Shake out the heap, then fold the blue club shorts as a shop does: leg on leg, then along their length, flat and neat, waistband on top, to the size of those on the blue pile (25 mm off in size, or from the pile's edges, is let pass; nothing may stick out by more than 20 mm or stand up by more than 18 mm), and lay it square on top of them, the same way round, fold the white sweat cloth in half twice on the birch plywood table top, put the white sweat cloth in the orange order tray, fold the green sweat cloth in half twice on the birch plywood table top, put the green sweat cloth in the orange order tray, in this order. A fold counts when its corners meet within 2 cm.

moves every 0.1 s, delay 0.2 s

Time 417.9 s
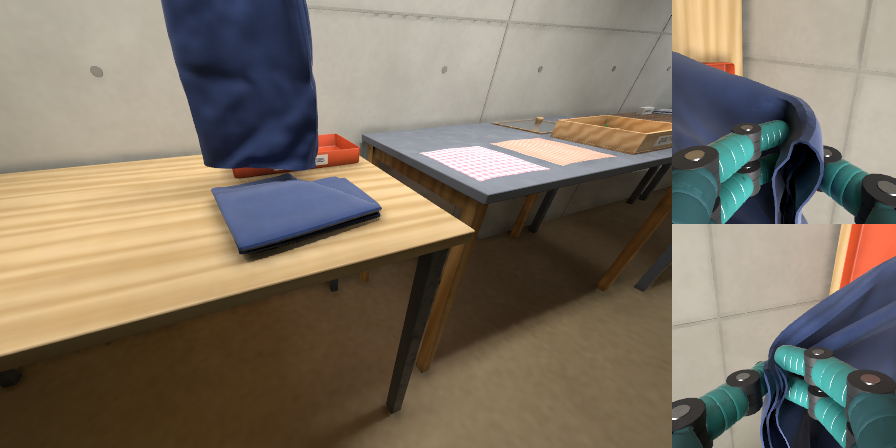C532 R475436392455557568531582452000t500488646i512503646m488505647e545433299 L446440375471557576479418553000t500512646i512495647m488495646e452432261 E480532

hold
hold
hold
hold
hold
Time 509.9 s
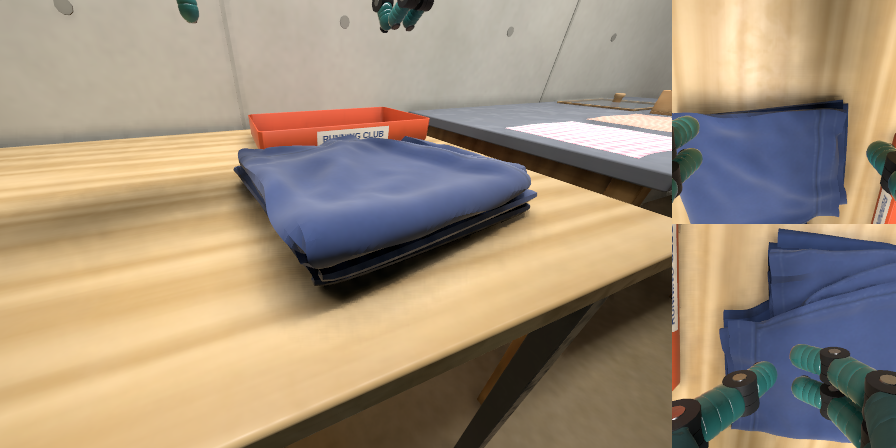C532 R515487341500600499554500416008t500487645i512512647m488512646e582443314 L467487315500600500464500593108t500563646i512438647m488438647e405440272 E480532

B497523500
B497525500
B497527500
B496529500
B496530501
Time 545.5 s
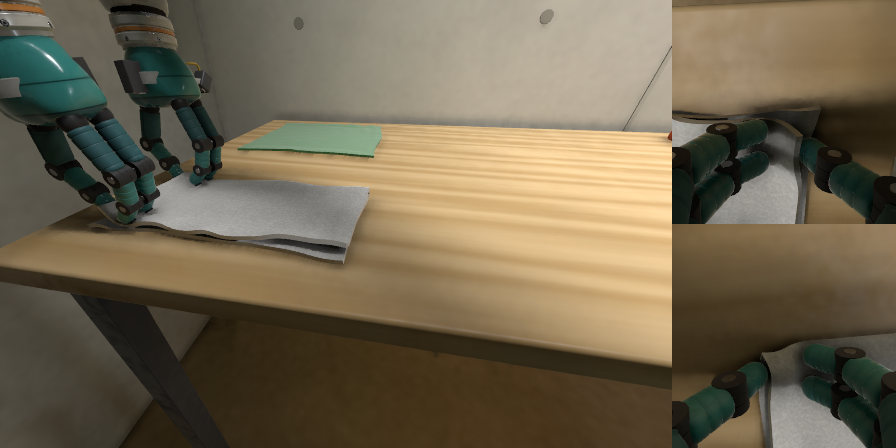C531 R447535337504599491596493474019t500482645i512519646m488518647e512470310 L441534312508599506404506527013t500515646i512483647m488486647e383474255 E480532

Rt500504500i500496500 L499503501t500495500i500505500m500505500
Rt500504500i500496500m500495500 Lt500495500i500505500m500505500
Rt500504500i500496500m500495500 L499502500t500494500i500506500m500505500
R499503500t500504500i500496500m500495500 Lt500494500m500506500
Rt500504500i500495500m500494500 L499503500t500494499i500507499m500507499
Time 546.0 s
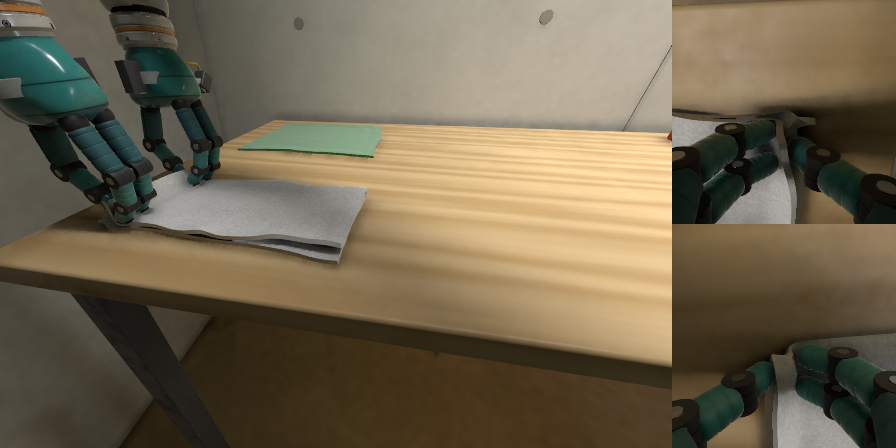C531 R447535337504599491596493474010t500487645i512516646m488514647e511470310 L441534312508599506404506527004t500509646i512487647m488490647e383474256 E480532

R499502501t500505500m500494499 Lt500499499i500502499m500508499
Rt500505500i500495500m500493499 Lt500492497i500507498m500508497
Rt500506500i500494500 L499503500t500480490i500516493m500516492
Rt500503499i500498499m500497499 Lt500470481i500524488m500524486
Rt500515493i500488495m500488495 L499502500t500467478i500526486m500527484
Rt500526485i500479490m500478490 Lt500468479i500524487
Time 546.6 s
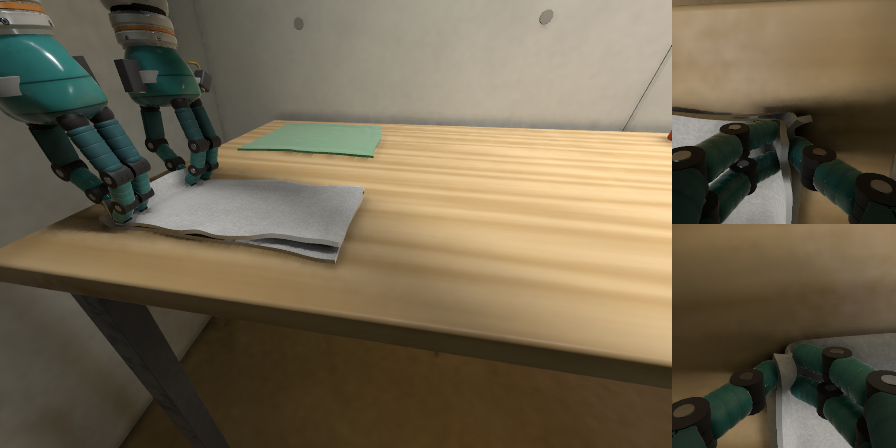C531 R447534337504599491596493474005t500490647i512514648m488511648e511469310 L441534312508599506404506527000t500508646i512490647m488492648e383474256 E480532

R499502501t500532479i500473487m500472486 Lm500526485
Rm500473486
Ri500476488
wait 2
R502497501500501501500 L501498499500500502500
R504492501501501503500 L503493499500499503500
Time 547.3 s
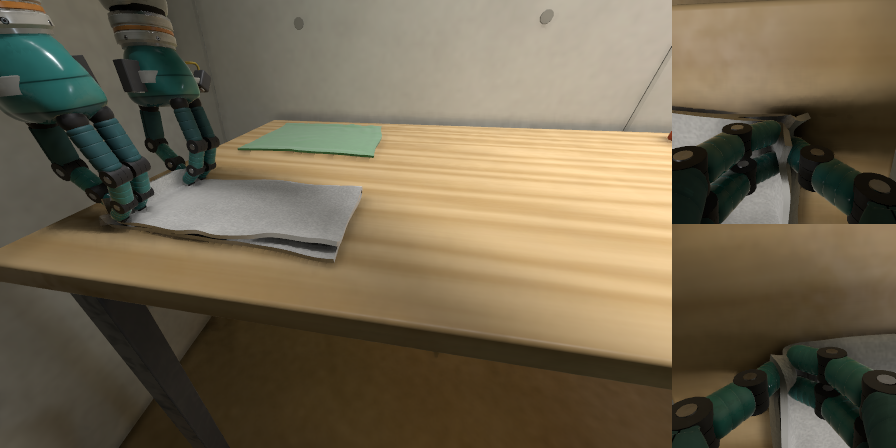C531 R447535337504599491596494474000t500493646i512510646m488509647e511469310 L441534312508599506404506527000t500507646i512491646m488493647e383474256 E480532

R506487501502501505500 L506488499501499505500
R509483501502501506500 L509484498501499506500
R512480500501501506500 L511481496501499506500
R514479499501501505500 L513481496501500505500
R516480498502501505500 L515482497501500505500
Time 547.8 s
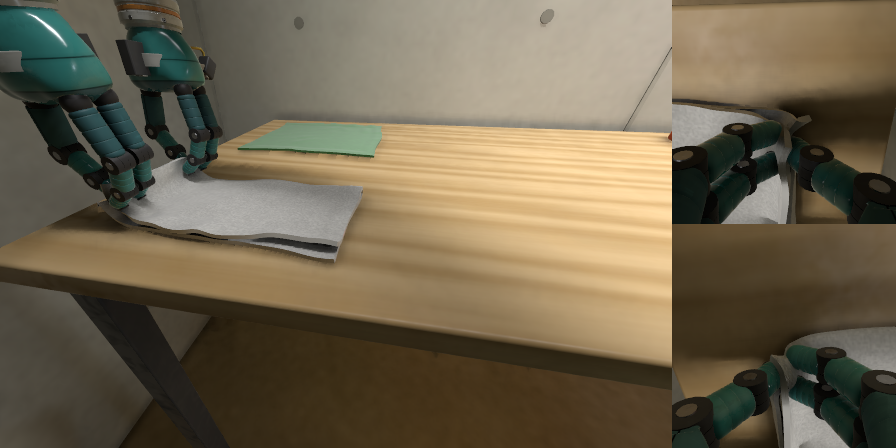C532 R450528336497600493596501473000t500493646i512509646m488508647e524466316 L443528311500600508403498526000t500507646i512491646m488493647e386469259 E480532

R517482498502501505500 L516483496501499505500
R519483498501500506500 L517484495501499506500
R520484498501500506500 L518485495501500506500
R521486498501501506500 L520488495501500506500
R522489497502501506500 L521491494501499506500
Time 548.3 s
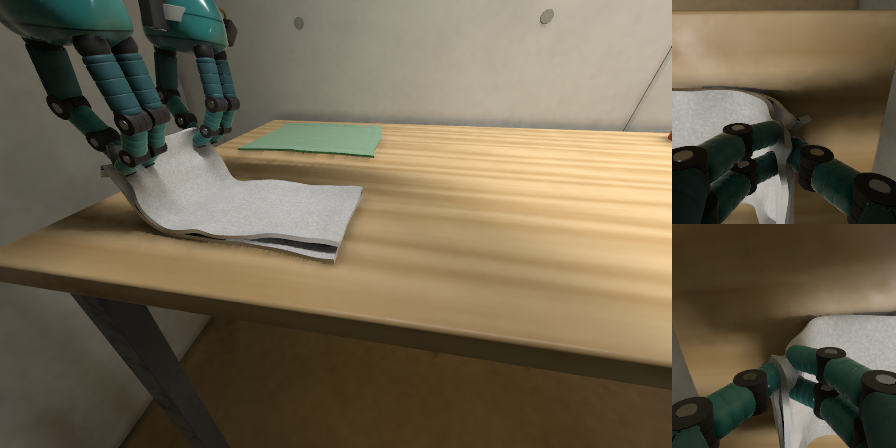C531 R458519334487599496596512473000t500493646i512509646m488508647e541462321 L452518309490599511404488525000t500507646i512491646m488493647e393464266 E480532

R524493496502501505500 L522495494501499505500e522491515
R524496497501501505500 L523498495501500505500e524487515
R524498497501501504500 L524500495500500505500e524484514
R525500497501501504500 L524501494500499504500e526490514
R524499497501501505500 L524500494501499504500e526494513
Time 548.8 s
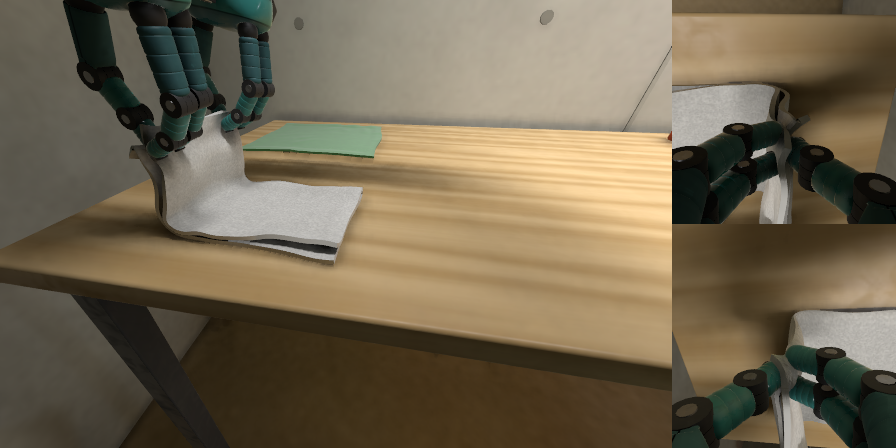C531 R470515332477597499594522472000t500493646i512509646m488508647e559461322 L463515307480597514406477524000t500507646i512491646m488493647e406458274 E480532

R524501496501500505500 L524501494501500504500e528491512
R524502497501500505500 L524503495501500505500e528484510
R524505497501501505500 L523506495501499505500e531490510
R524508496502501506500 L523509495501499505500e532499510
R523510496502501506500 L522511495501500506500e532495508
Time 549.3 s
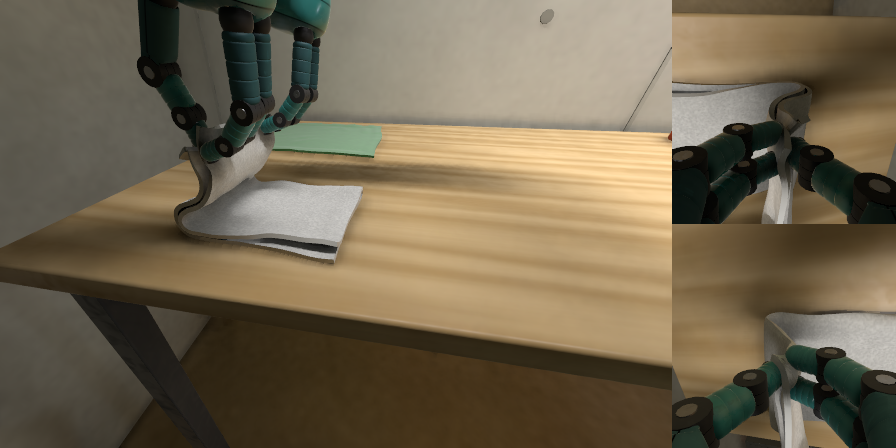C532 R484516329467595501591531472000t500493646i512509646m488508647e577462320 L477516304471594516408468522000t500507646i512491646m488493647e421453280 E480532

R522511497502501507500 L521512495501500507500e535493507
R521512497502501507500 L521513495502499507500e537497506
R520515497502501508500 L520516495502499507500e536503505
R518515499502501508500 L518516496502499507500e538501503
R516515498502500507500 L516516497501499507500e536497500
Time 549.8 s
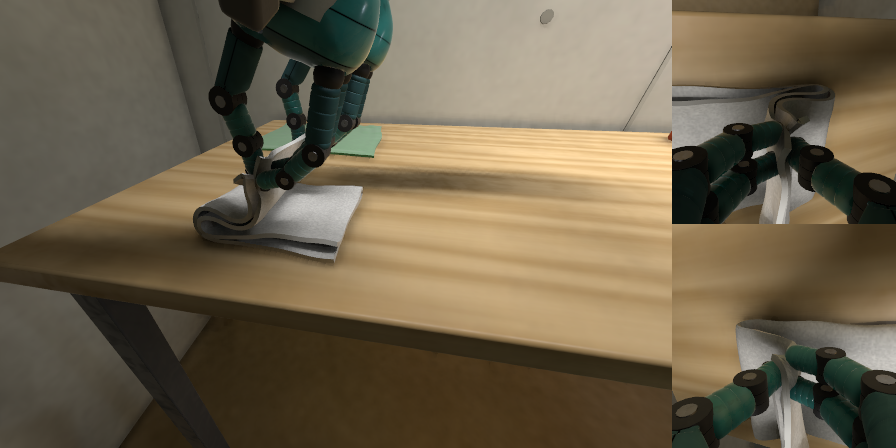C531 R494522326457590504586542473000t500493646i512509645m488508647e594465313 L487522301460590518412457520000t500507646i512492646m488493647e440451284 E480532

R514513498502500507500 L514514497501500506500
R510510500502501506500 L510511497501500505500
R507509500501501504500 L506510498501499503500
R503503501 L503505499
L501502499500500500500
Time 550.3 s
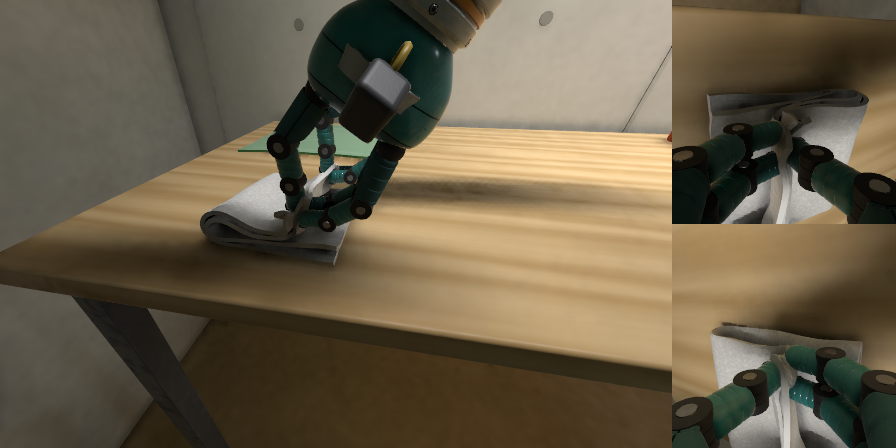C531 R500530325447584507580553473000t500493646i512509645m488508647e604467306 L493529300450584520418446518000t500507646i512492645m488493647e454453283 E480532

hold
hold
Lt500484490i500499500m500505496
Lt500515500i500497501m500495500
hold
Lt500518501
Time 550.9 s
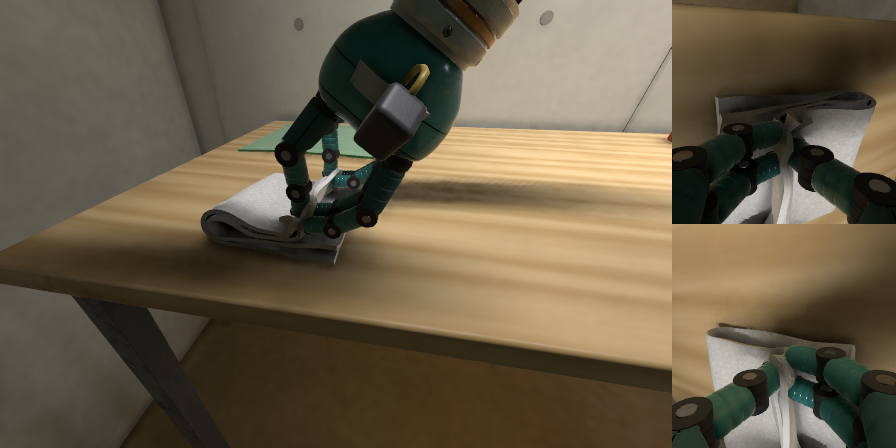C531 R501530325446584508580554473000t500493646i512509645m488508647e605467306 L494530300449584521418446518000t500506645i512489646m488492647e454454283 E480532

Lt500520500
Lt500518500
hold
hold
Lt500503500
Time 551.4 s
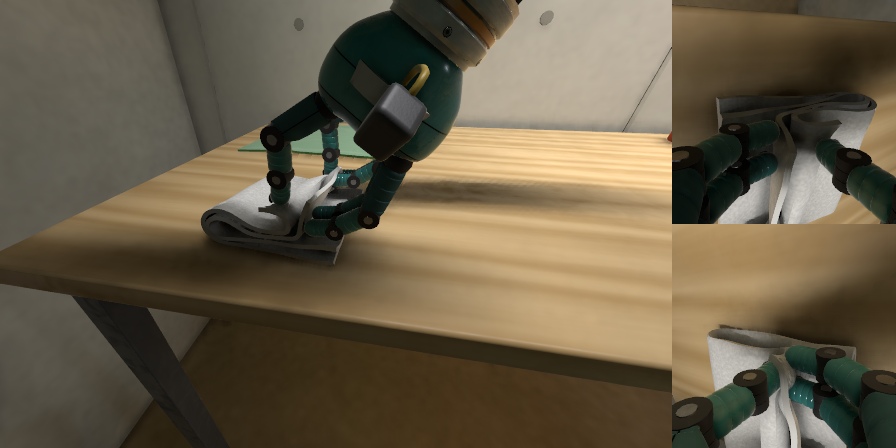C531 R501530325446584508580554473000t500493646i512509645m488507646e605467306 L494530300449584521418446518029t500535646i512489646m488489647e454454283 E480532

hold
hold
Rt500518489i500496499m500493496
Rt500485500i500502501m500504500
Ri500502501
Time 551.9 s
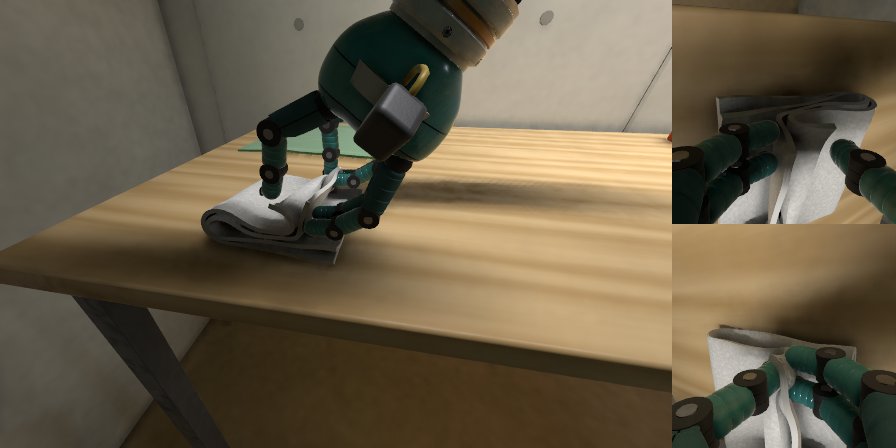C531 R501530325446584508580554473000t500493646i512509646m488508646e605467306 L494530300449584521418446518033t500539646i512489646m488489647e454454283 E480532

Rt500483500
Rt500480500
Rt500482500
hold
hold
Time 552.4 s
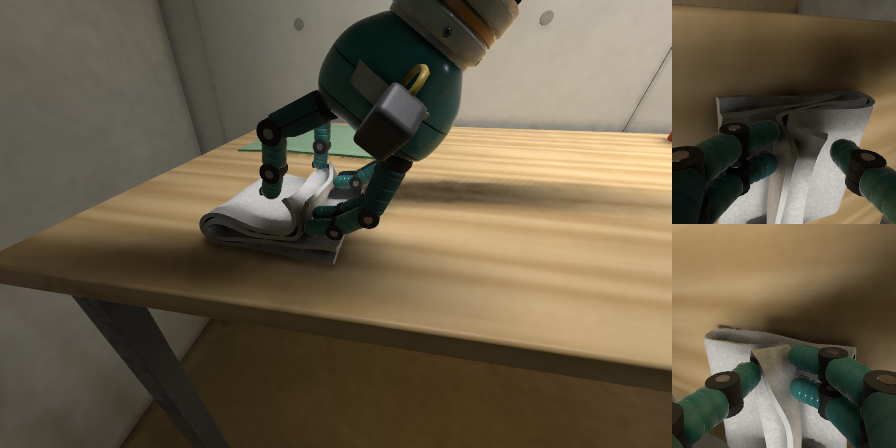C531 R501530325446584508580554473024t500470646i512511647m488511646e605467306 L494530300449584521418446518033t500539646i512489646m488489647e454454283 E480532

Rt500498500
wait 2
R504500499 L503500499
R507500498500500499500 L507500499
R511499497 L511499498
R513498497500500499500 L513497498499501499500
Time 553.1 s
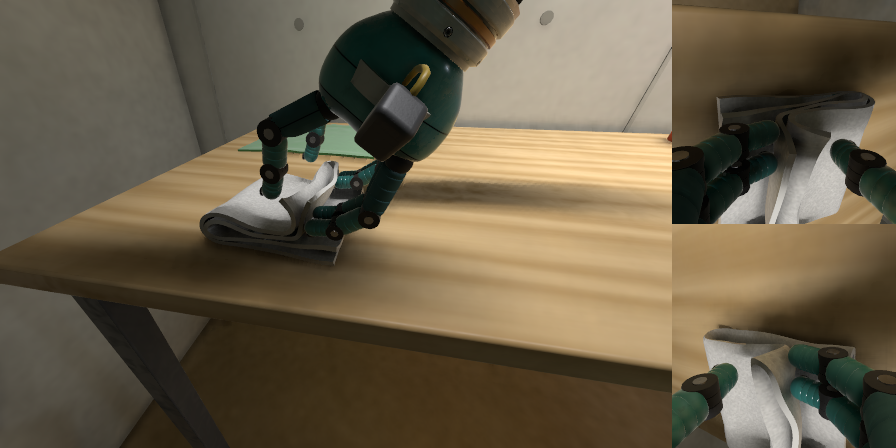C531 R502530325446584508580554473033t500461646i512511647m488511646e606466305 L495530299449584521418446518033t500539646i512489646m488489647e455454283 E480532

R513497498500499498500 L513496498
R510496498499499498500 L511496498500500498500
R508495498499500498500 L508495498500500497500
R507494498499500497500 L506494499499500497500
R506492499499499495500 L505492499499501496500
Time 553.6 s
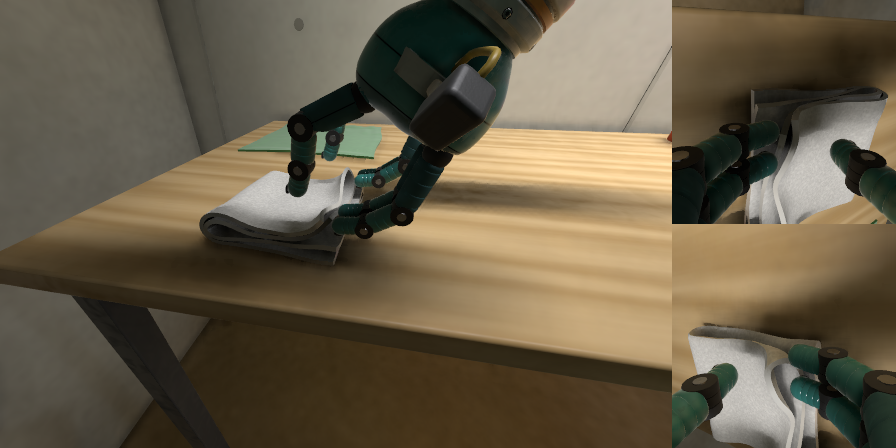C531 R508528323448585507582551473033t500461646i512511647m488511646e610463302 L501528298451585520417448519033t500539646i512489646m488489647e459454283 E480532

R505490499499499495500 L505489499499501495500
R503488499499500495500 L504487499499500495500
R502487499498500495500 L503487499498500495500
R501488500498500496500 L501489499499500496500
R500490500499500497500 L500492500499500497500
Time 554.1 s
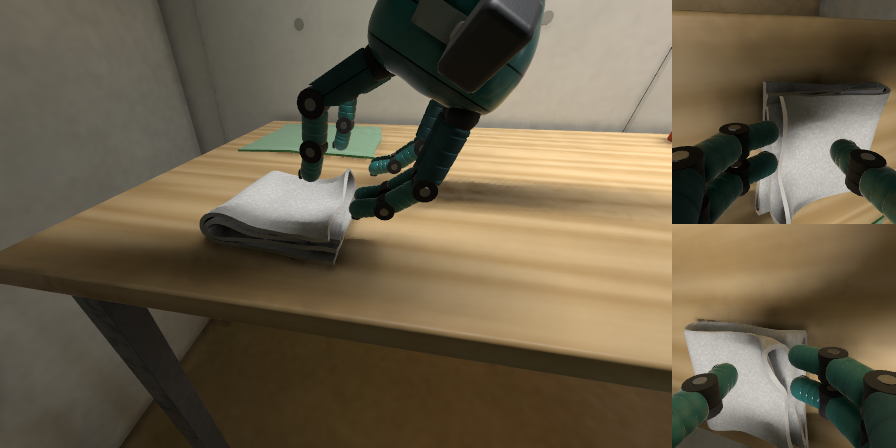C531 R511523322456590505586544473033t500461646i512511647m488511646e609460303 L504523298459589519413455520033t500539646i512489646m488489647e456451283 E480532

L500495500
R500499500500499499500
R500500500
hold
R499500500t500509500i500517500m500517500 L499500501t500491500i500483500m500483500
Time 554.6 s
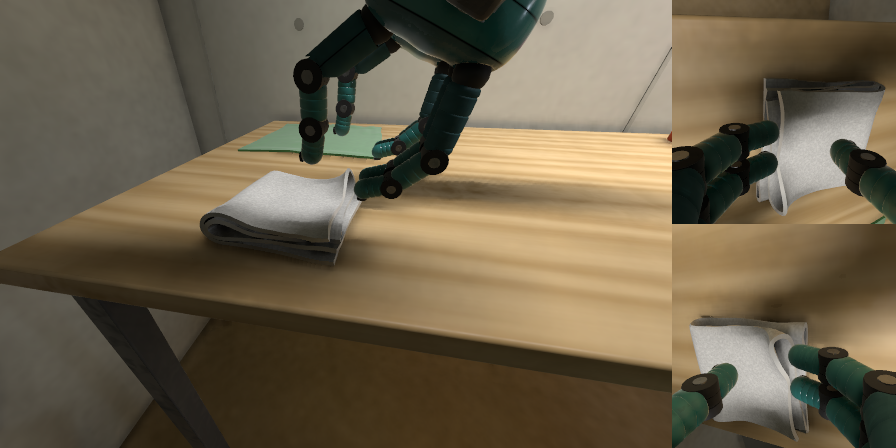C531 R511520322459591504588540473033t500461646i512511647m488511646e607459304 L504520297462591517411459521033t500539646i512489646m488489647e454450283 E480532

R494498501500500498500t500501500i500526500m500526500 L494499502499500497500t500499500i500474500m500474500
R488497503499500495500t500491500i500529500m500529500 L488498502498501495500t500509500i500471500m500472500e478496501
R481496504499500491500t500488500i500522500m500522500 L481497503497501492500i500478500m500478500
R477496504498500489500e461501524 L477496505497501489500m500487499
R475495505498499488500 L475496506496501488500m500494499
